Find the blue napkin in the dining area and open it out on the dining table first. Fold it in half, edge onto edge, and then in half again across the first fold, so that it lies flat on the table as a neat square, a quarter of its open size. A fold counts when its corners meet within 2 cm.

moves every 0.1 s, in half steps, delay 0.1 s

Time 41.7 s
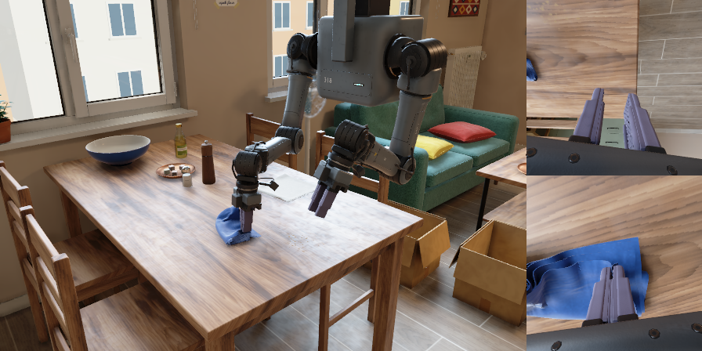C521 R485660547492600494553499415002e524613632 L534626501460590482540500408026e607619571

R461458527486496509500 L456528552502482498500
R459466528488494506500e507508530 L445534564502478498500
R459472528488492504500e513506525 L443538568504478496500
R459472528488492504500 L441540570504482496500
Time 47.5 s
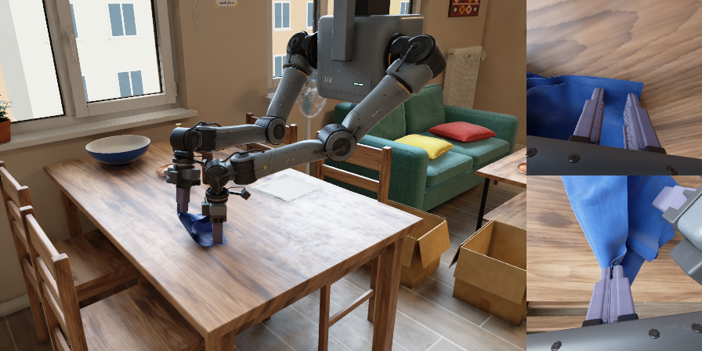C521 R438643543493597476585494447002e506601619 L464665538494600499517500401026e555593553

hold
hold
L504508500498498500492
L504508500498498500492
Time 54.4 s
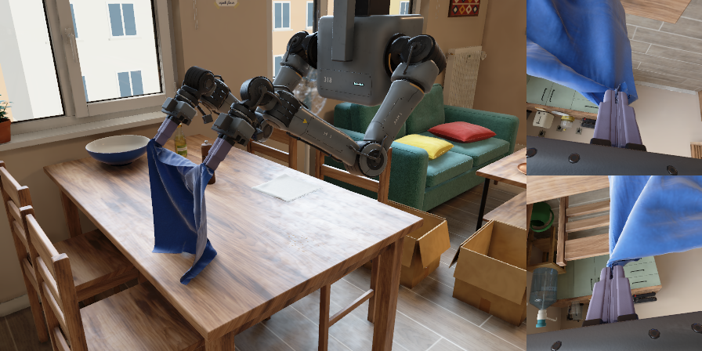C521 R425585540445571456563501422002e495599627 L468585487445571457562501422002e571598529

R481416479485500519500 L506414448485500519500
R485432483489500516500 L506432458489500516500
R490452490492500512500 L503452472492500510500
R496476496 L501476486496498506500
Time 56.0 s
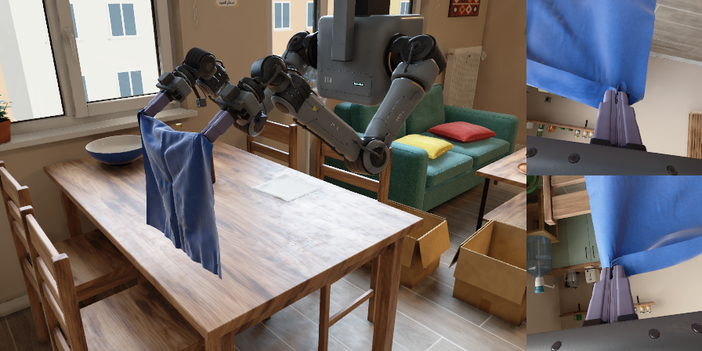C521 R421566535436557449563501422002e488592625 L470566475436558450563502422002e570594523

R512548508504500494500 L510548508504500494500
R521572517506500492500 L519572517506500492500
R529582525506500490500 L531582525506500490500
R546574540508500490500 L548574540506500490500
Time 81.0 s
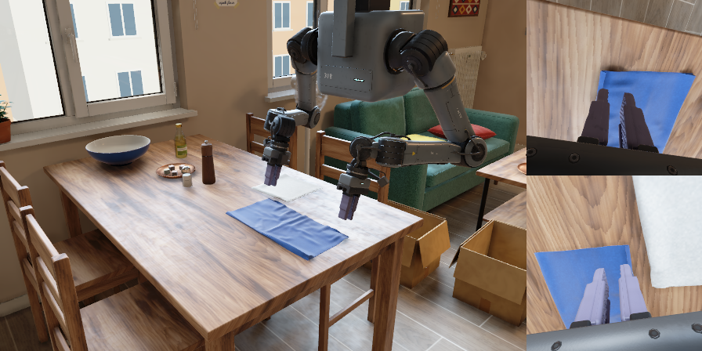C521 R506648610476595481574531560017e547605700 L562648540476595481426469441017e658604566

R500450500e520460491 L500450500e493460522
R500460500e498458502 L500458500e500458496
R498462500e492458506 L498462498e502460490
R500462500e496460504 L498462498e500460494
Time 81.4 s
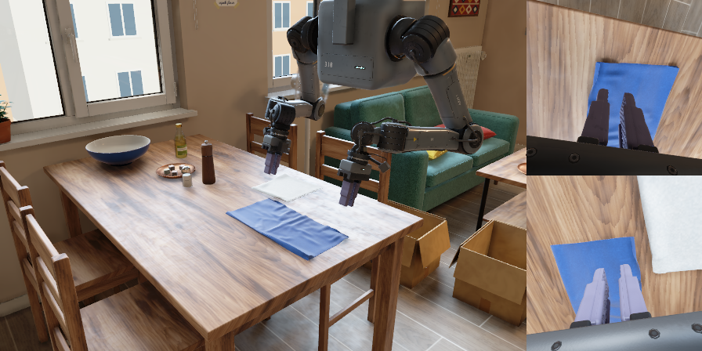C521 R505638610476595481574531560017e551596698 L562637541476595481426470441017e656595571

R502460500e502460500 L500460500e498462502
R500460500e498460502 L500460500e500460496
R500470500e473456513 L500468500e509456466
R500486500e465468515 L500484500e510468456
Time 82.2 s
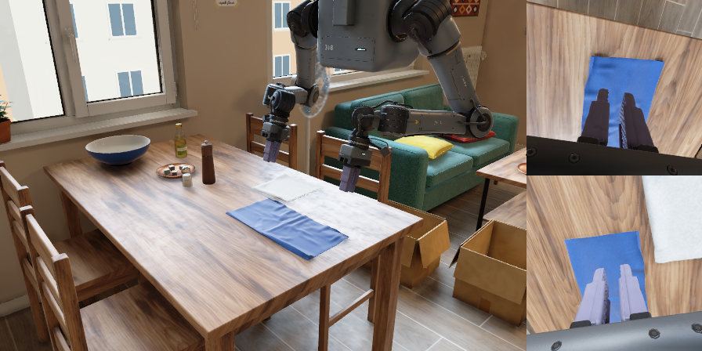C521 R505627610476595481574531560017e546583701 L562627540476595481425470441017e658582565

hold
B500501496
B499504486
B497507474
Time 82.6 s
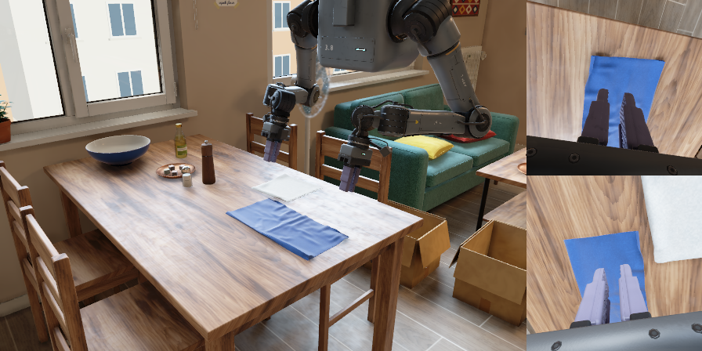C521 R505627611476595481574531560017e546583701 L561627540476595481425470441017e657582566

B496510462
B495513451
B495516441
B494518434
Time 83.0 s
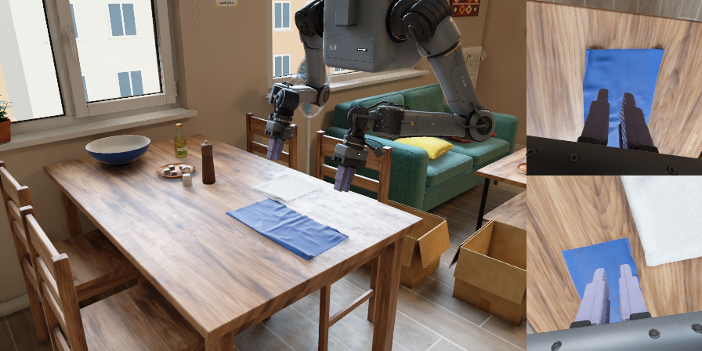C521 R509627617474595484580531551017e560583702 L557627541474595484419470450017e655582555

B494519430
B494520426
B494520425
B494519427
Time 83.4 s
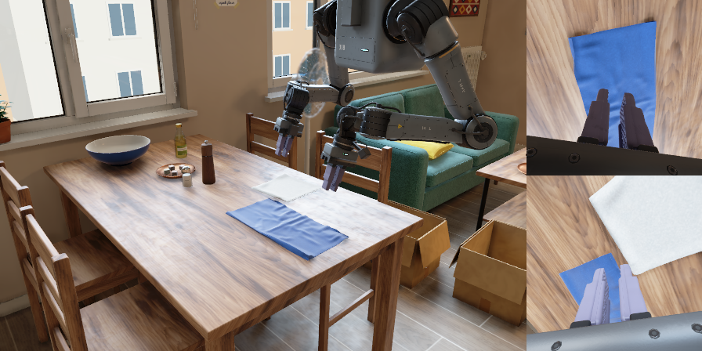C521 R517627628471595490589531533017e585583700 L548627544472595490410470468017e647582537

B494519430
B494517436
B495515444
B496513453
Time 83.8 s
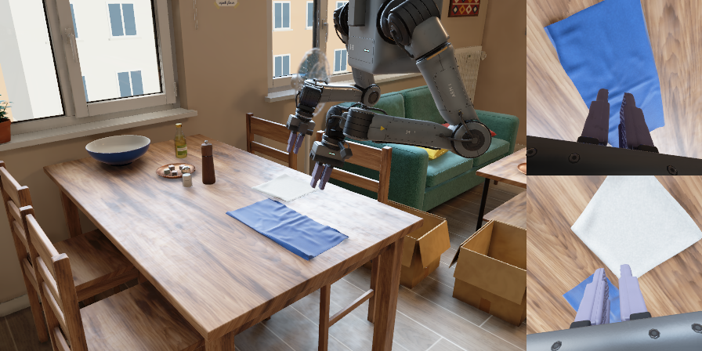C521 R528627637469595496594531513017e610583693 L540627548470595496405470488017e635582520

B497510463
B498506475
B499503488
hold
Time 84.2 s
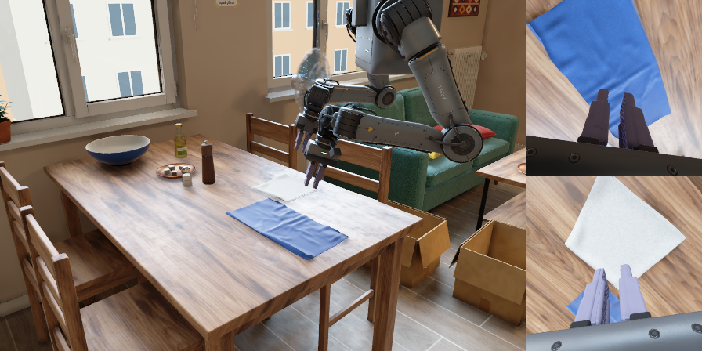C521 R535627641469595500595531501017e622583687 L536627552470595500405470500017e627582513

hold
hold
hold
R490508492498508498517 L480508509500508498517
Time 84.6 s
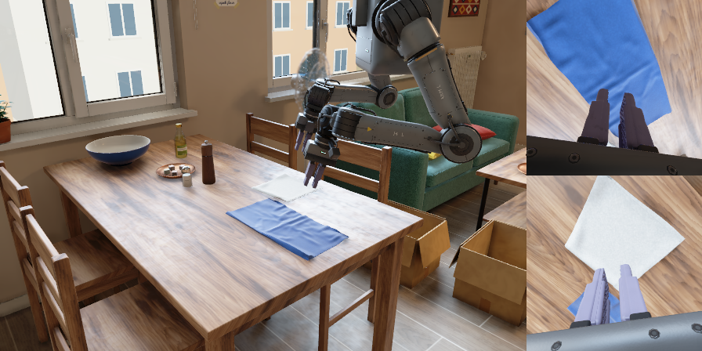C521 R535627642469595500595531501017e623583687 L535627552470595500405470500017e626582512

R481516481498516496500 L455516518498516496500
R469522473496524496500 L433524531498524494500
R463528467494530496500 L421528535498530494500
R463532463494532494500 L414530541498534492500
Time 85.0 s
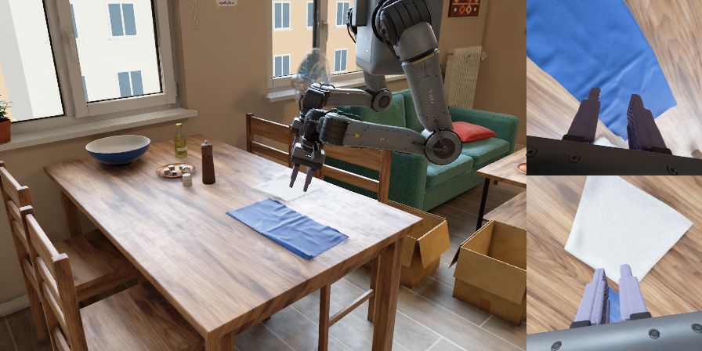C521 R530631637472596502595528487021e617586685 L524631557473596503405473514034e621588527

R462532460494532494500 L410530539498534492500
R462532460494532494500 L410532539498532494500
R461532462494534494500 L412532539498534494500
R462532460494534494500 L415532537498534492500
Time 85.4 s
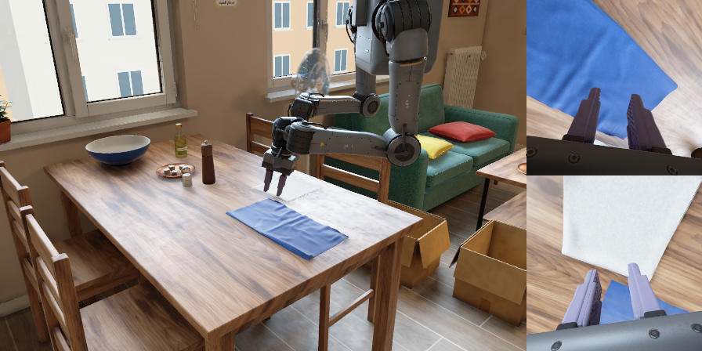C521 R522638628478597505590522462034e604590680 L505638566481598508410479539034e598593541

R461532462494532494500 L412530539500532492500
R462532460494532494500 L412530541500534492500
R464532459494532494500 L414532539498534492500
R463530463494532494500 L415532537498532494500
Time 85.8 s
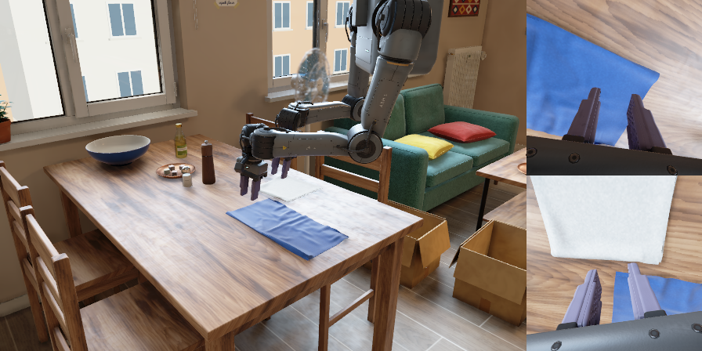C521 R513646620484599506578516439034e592592672 L485645575490599511422485561034e573591542

R465528465494530494500 L421530533498530494500
R473522471496524496500 L439524526500524494500
R481516481496516498500 L457516516500516496500
R492510492498508498500 L480510509
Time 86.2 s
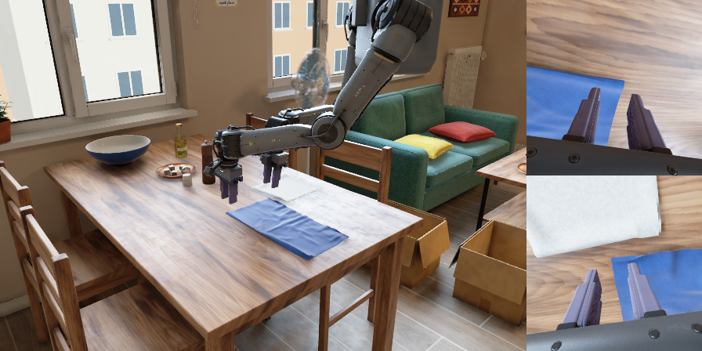C521 R506651613489599505564511424034e583592665 L469651581497599511436489576034e548580541

L496504504500502500500
hold
hold
R494516494496500494500 L506516504494500500500
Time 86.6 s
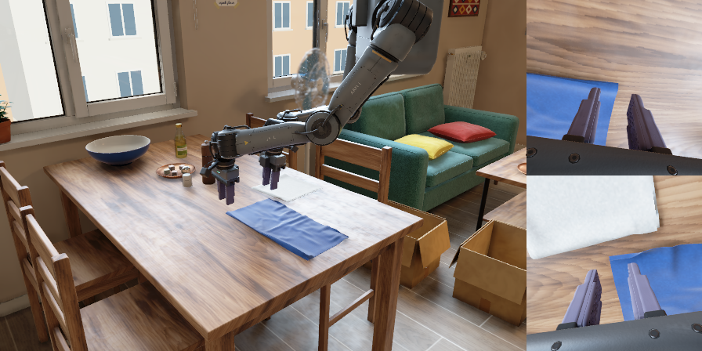C521 R505652612490599505562510423034e582592663 L468652582498599511438490578034e543577541

R486534489492500488500 L510534508486500495500
R484542487491500486500 L514544511482500493500
R484544489491502486500 L512542512482500495500
R490536492492502490500 L510534508488500498500
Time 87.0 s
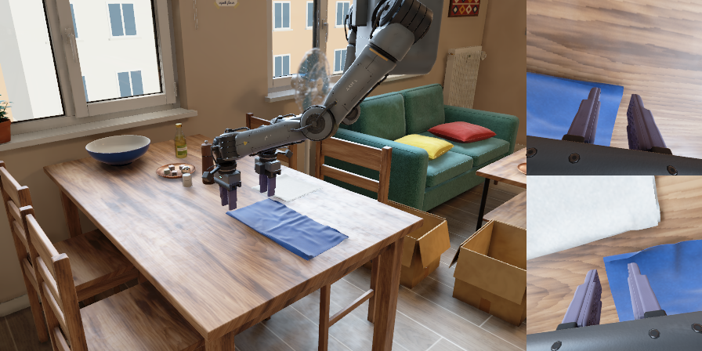C521 R503659610499600499563500422034e579592657 L470659584501600501438500578034e541575543

R496524494496500496500 L506526502494500498500
R500520498 L502520502
R500516500 L500518502
R500510502500500500500
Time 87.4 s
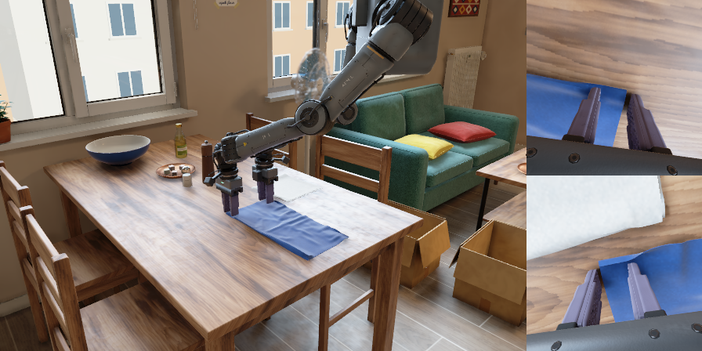C521 R502665609502600497562496422034e576591654 L471665585503600497438504578034e538573547

hold
hold
R498504500500500500466 L500506498500500500467
hold
hold
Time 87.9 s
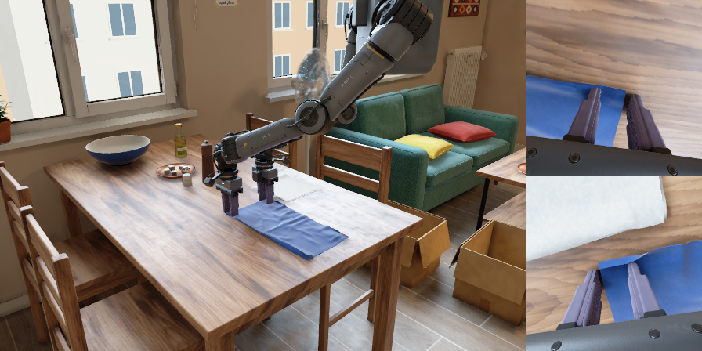C521 R502665609503600497562496422034e575591654 L471665585502600497438504578033e538572547

hold
hold
R502504500
hold
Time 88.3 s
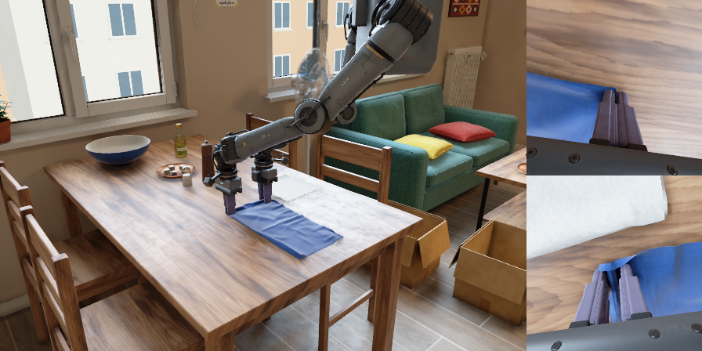C521 R501665608502600497562496422011e575591654 L470665585503600497438504578003e537572547

hold
hold
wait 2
L504506500e484486497
Le470472499
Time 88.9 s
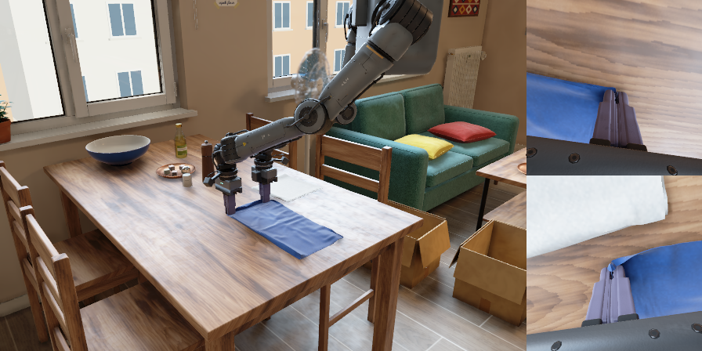C521 R501665608502600497562496422002e575591654 L471665585502600497438504578003e537572547

Le468468503
Le470468509
Le473468513
Le475468517
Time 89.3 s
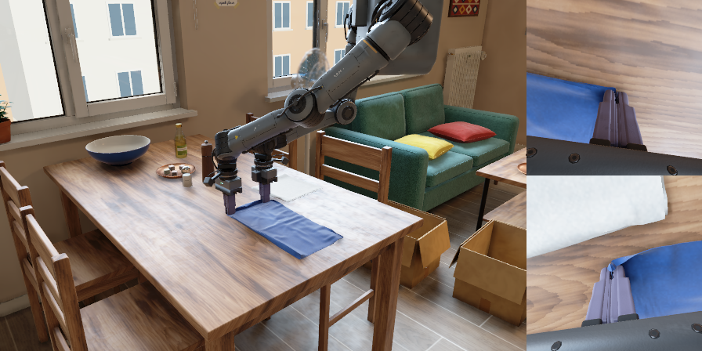C521 R501665608502600497562496422002e575591654 L470665585502600497438504578003e531566548

Le479470521
L506506498e483472525
Le487472532
Le493474538
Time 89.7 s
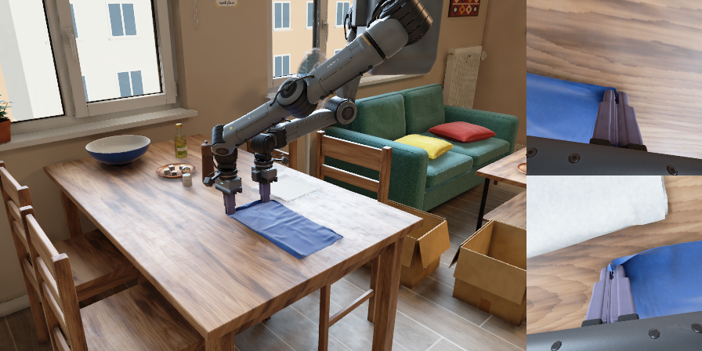C521 R501665608502600497562496422002e575591654 L470665585502600497438504578003e526559552

Le496476544
R506500500 L490494500502500504500e494488508
R510492494502500502500 L498488496504500504500e486502445
R510484488504500504500 L519488487504500500500e483504413
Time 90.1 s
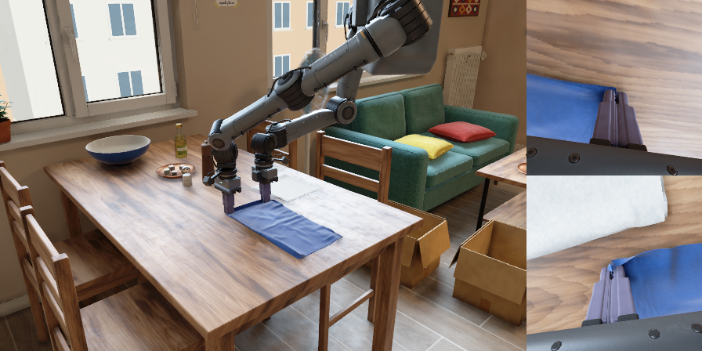C521 R502665608502600497562496422002e575591654 L469664585500600498438501578003e524554558

R510478490506502504500 L527486481504500498500
R511468486506502506500 L523470483508502500500
R515458481508502508500 L521456479512502504500
R521450469508500510500 L521450471512500504500
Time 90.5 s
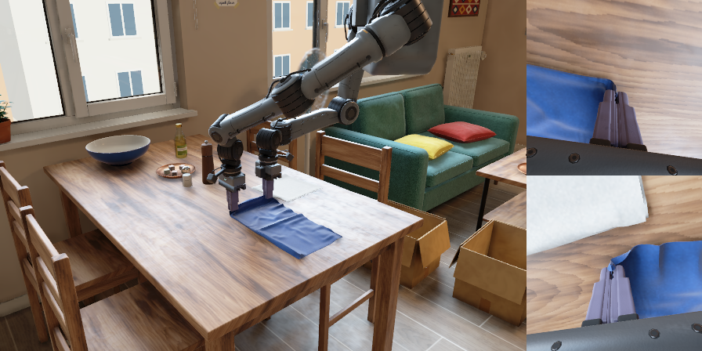C521 R504659606497600501562503421002e577592656 L474659582499600503439497579003e521555537

R525446465506500510500 L527446465512500502500
R527446467504500510500 L529444467512502500500e512480406
R527444463504500508500 L529444465510502500500
R527446463506500508500 L527446465510500500500
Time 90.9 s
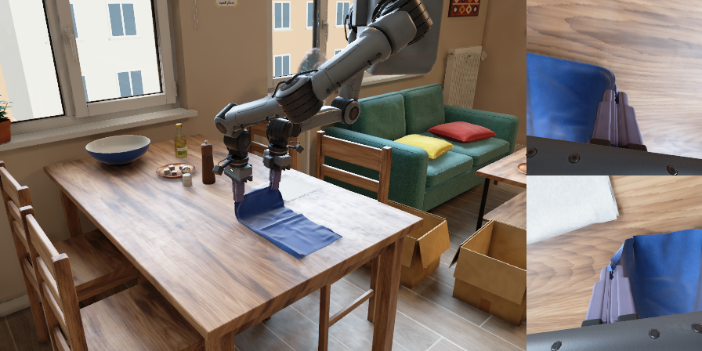C521 R510647598489599505561511421002e579592658 L480646574497599512439489579003e524553514

R525448465504500508500 L527450465510500500500
R523458473504498508500 L523458473508502500500
R517470481 L517470481506502500500
R506484492502500502500 L506484492504500500500
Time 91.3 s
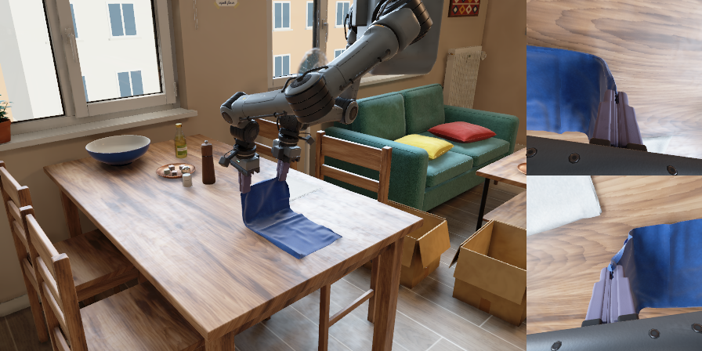C521 R515636591483598508561517422002e578592659 L485636567496598518440483578003e529549498

L502496498
R500500500
hold
hold
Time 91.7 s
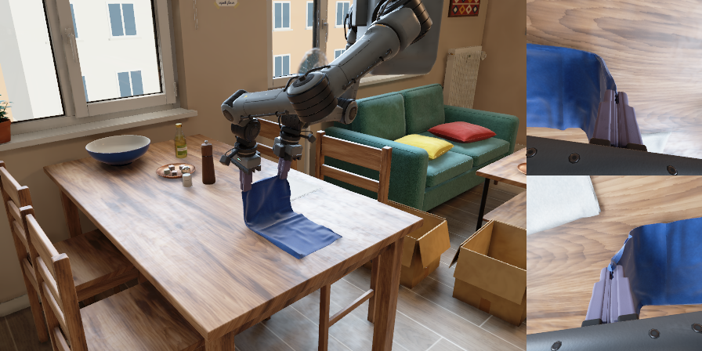C521 R516635590483598508560517422002e577592658 L486635566496598519440482578003e530548495

B499501500
B495507500
B486517500
B476529500
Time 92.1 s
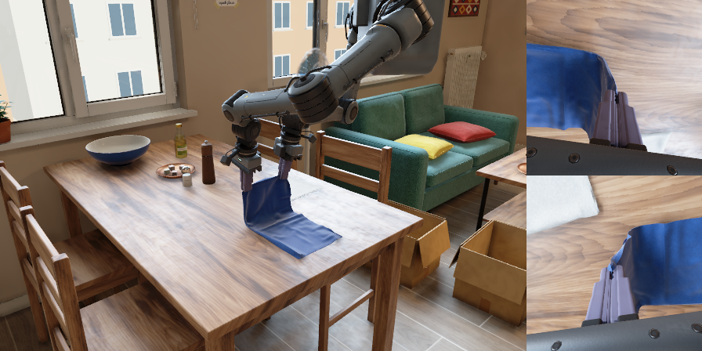C521 R517635589483598509560517422002e578592657 L487635565496598519440482578003e531548494

B469538500
B467541501
R498500500 B467540501
B471535500
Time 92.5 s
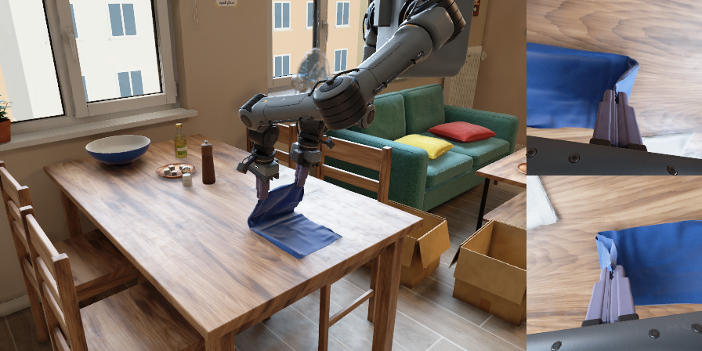C521 R531635571483598508561517422002e590592642 L501635547496598519440483578003e543548479

B478527500
B488515500
hold
hold
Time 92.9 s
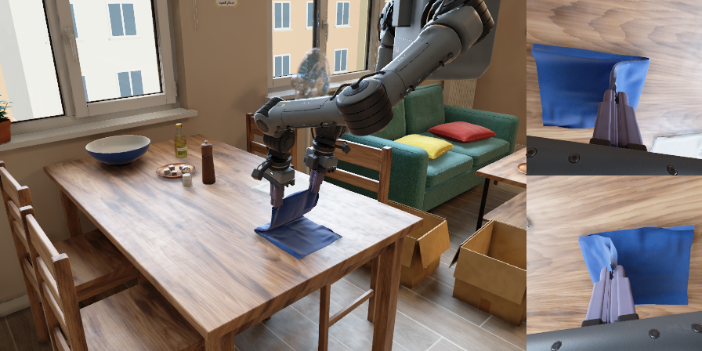C521 R540635561483598508561517422002e600592629 L510635537496598519440483578003e553548467

hold
hold
hold
hold
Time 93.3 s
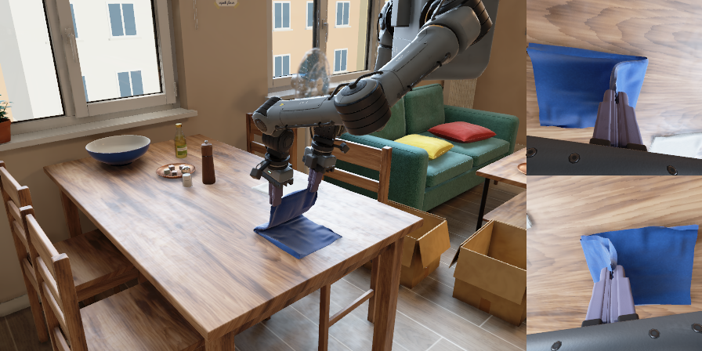C521 R539635562483598508561517422002e600592630 L509635538496598519440483578003e553548467

hold
hold
hold
hold
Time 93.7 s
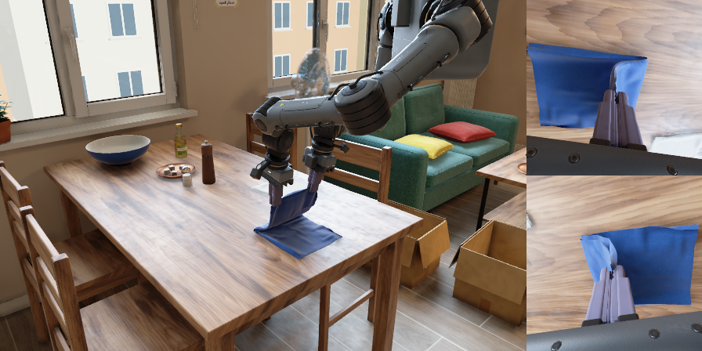C521 R539635562483598508561517422002e600592630 L509635538496598519440482578003e553548467

R509510484 L509510484
R519522469498500498500 L519522469498498500500
R530532455498498496500 L530534453496498498500
R532540449498498496500 L532540449496498498500
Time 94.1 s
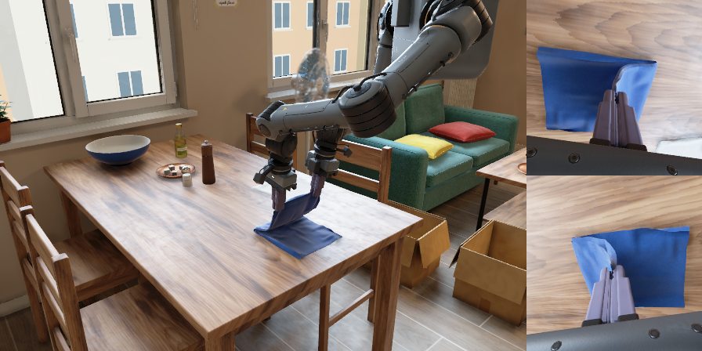C521 R542638557484598508561516422002e599591629 L512638533496598518439484577003e555549465

R530544451 L532544451
R528546459498500498500 L530546459498498500500
R525548465 L525548467
R521548471 L521550471
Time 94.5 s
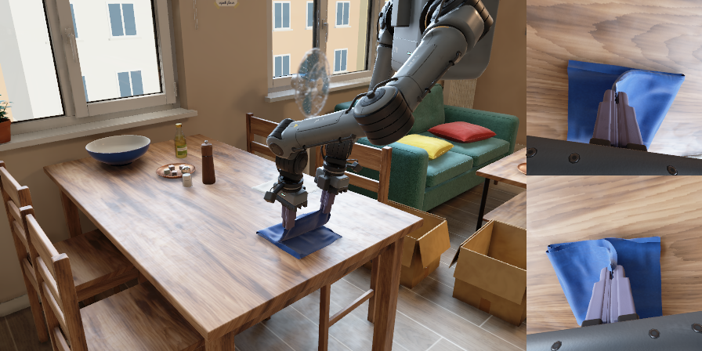C521 R548648547486599507562514423002e597591624 L518648523497599516438486577003e561551459

R517544477 L517544477500500502500
R515538483500500498500 L515538483498500502500
R513532486 L513534486498500502500
R510530488502500498500 L508530488498500504500
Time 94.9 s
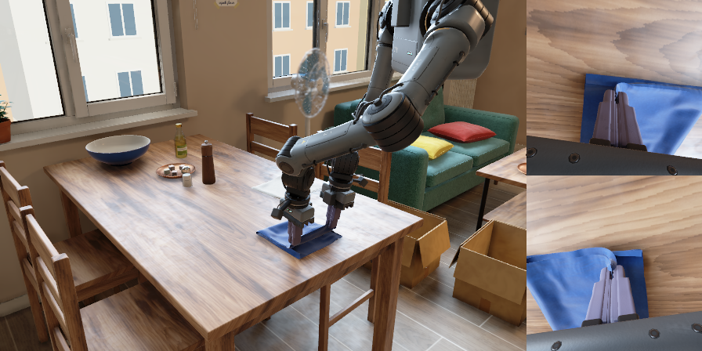C521 R552658542487599507562514423002e595590620 L522658518496599515438486577003e566554457

R508528490502500496500 L508526488
R506522490 L508522490498498502500
R504512494 L504514494
R502504500502500500500
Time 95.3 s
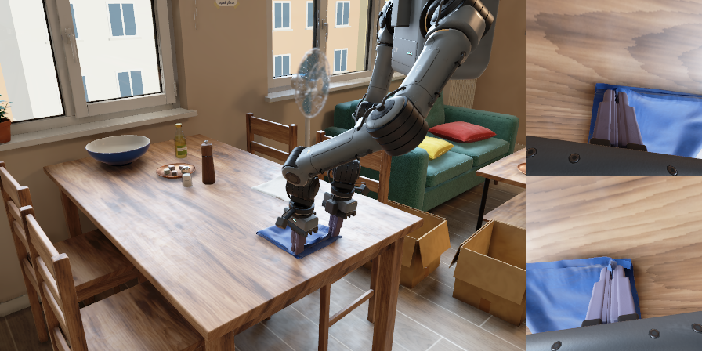C521 R554663540489599508562514423002e595589617 L524663516494599513438486577003e568556457

hold
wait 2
R500500500500500500516 L500500500500500500515
hold
hold
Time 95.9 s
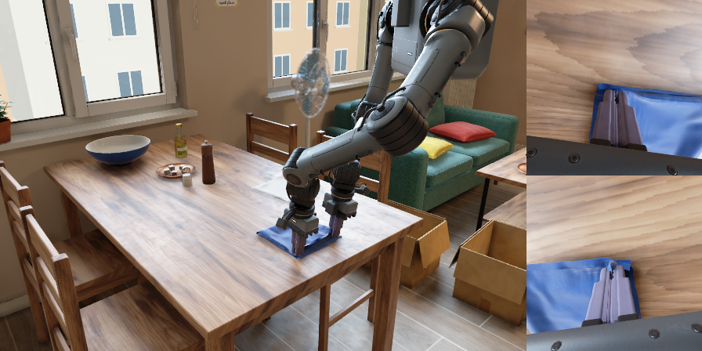C521 R554663540489599509562514423002e594589616 L524663516494599513438486577003e568556457

hold
hold
hold
hold
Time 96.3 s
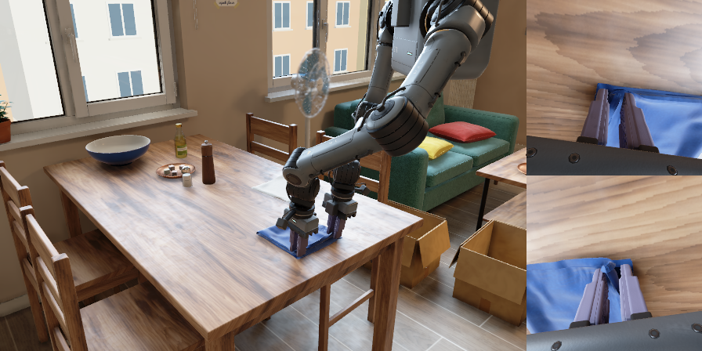C521 R554663540489599509562514423018e594589616 L524663516494599513438486577018e568556457

hold
R511500484 L510500488
R521498473 L521498475
R525484467498500502500 L525486467
R521468475498500502500 L521468473502500498500
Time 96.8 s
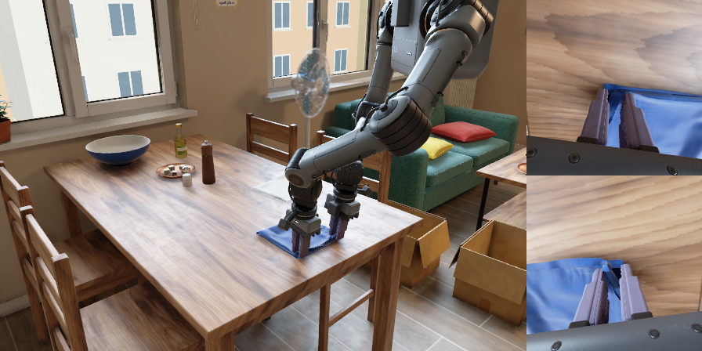C521 R556663537488599509562514423018e595589614 L526663514494599513438486577018e570555454

R511444486498498504500 L508444488504502496500
R498424500498498506500 L498424500506502496500
R485416519498500506500 L483414517506500496500
R477418529500500506500 L477416529506500498500
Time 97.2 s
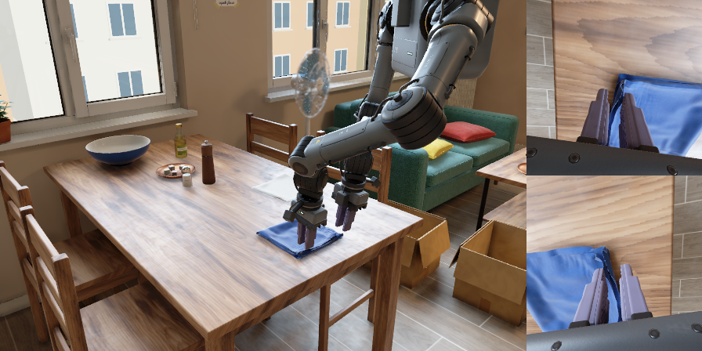C521 R559651534485599507562515423018e596589615 L529652510496599516438485577018e573549447

R477434529502500506500 L477432529506502498500e478474499
R483454519502500504500 L485454517
R492476510 L494476508
hold
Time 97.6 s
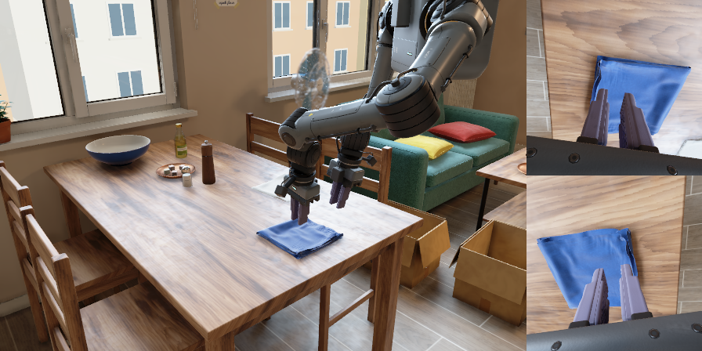C521 R554637539481598507561517423018e596590620 L524637515497598520438483577018e569544447

hold
R500500500
hold
hold
R498522506500500498500 L496520506500498502500
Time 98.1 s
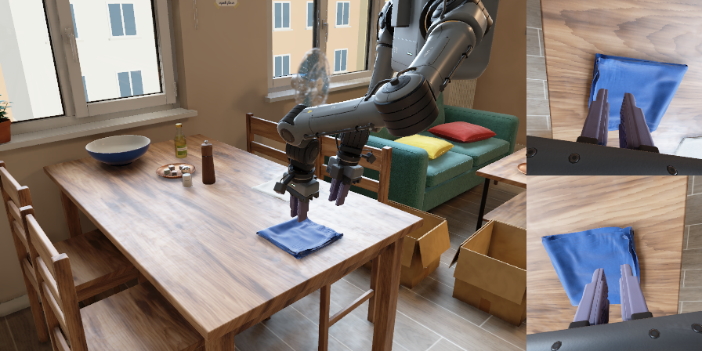C521 R554636540481598507562517423018e596590620 L524636516498598520438483577018e568543447

R493544514500500496500 L490542512498498502500
R493566522502500494500 L487562516494500502500
R491576524502500492500 L483572517492500504500
R491576524500500492500 L483572517494498504500
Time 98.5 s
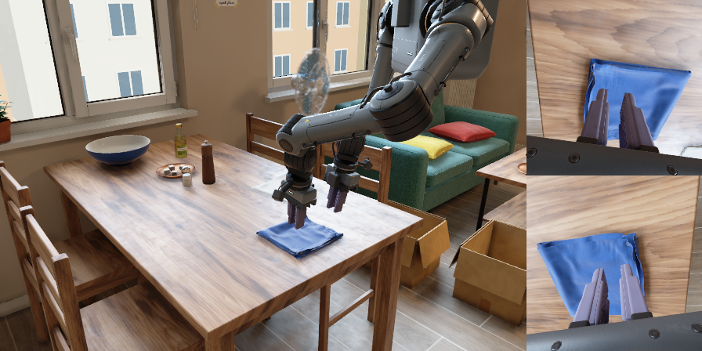C521 R553644542484598508562516423018e596590621 L522644518496598518438484577018e567548451

R493568520500500494500 L485562513494498504500
R496552510 L494548506
R500536500 L500534498
R506522490 L506522490
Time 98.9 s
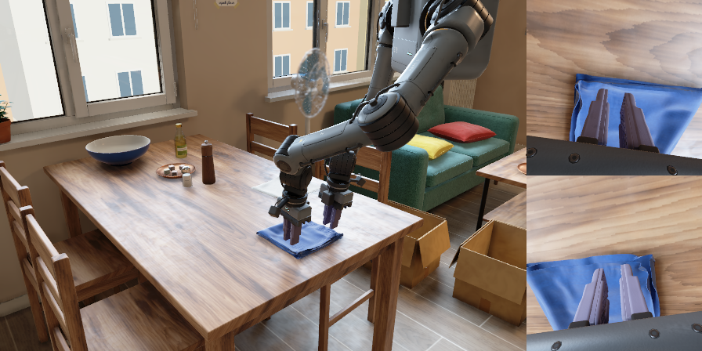C521 R551659547488599509563514423018e596590622 L519658521494599513438486577018e564555459

R510514488 L513514486
R511506486 L515508483
R511502486 L515506483
R508502488 L511508484
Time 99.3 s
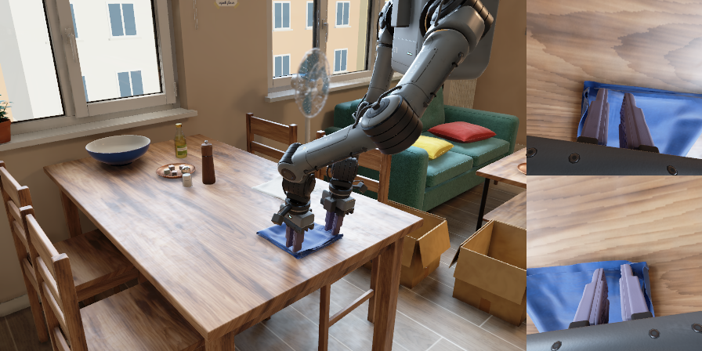C521 R553663544488599509563514423018e596590620 L522662518494599513438486577018e566556458

R506504492 L508510488
R504506494 L506512494
R504506496 L504514496
R502504498
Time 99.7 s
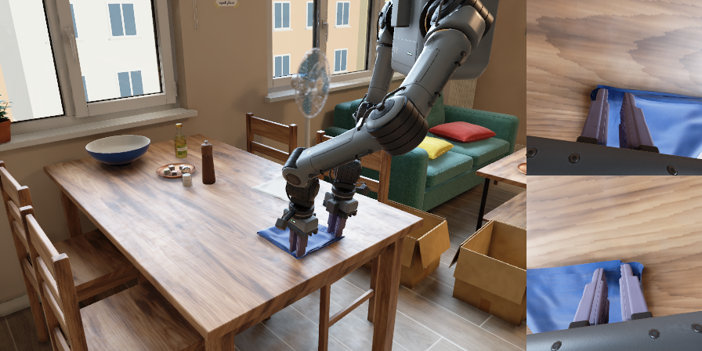C521 R555664542488599509563514423018e596590619 L524664515494599513438486577018e568556456

hold
hold
hold
R502484500 L500486498
R502464500 L500464498
